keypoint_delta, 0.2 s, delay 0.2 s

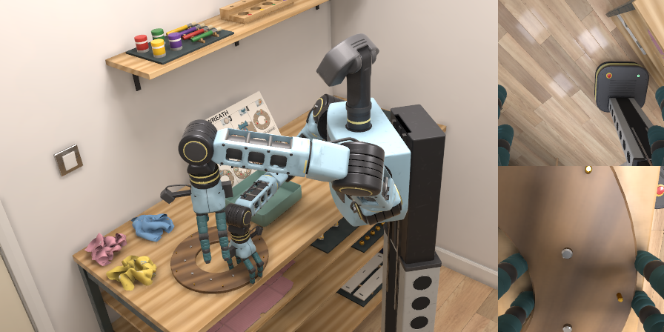R -139 1227 1347, 0 100 0, 71 0 -70, 78, tips 18 -47 131, 19 47 131, -19 49 131, -19 -47 131. L -145 718 903, 0 100 0, -10 0 100, 112, tips 19 66 131, 19 -66 131, -19 -66 131, -19 66 131. Base. Camera 1242, -5 53 85, 99 10 0

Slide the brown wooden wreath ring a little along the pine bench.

R500482500487500515514500484t501489500i500510500m500509500r500489500 L500500500500500501500500501 B500500500
